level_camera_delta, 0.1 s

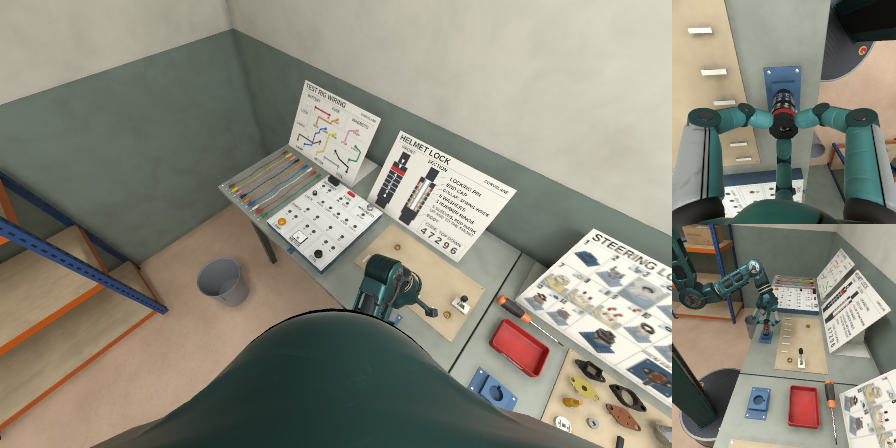R 158 738 228, -5 100 -6, -97 -6 -25, 27, tips 0 -22 136, 19 11 136, -19 11 136. Base. Camera 832, 0 82 57, 100 0 0

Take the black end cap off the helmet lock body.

R501493501501500500485t500515489i478488481m522488482 B500500500
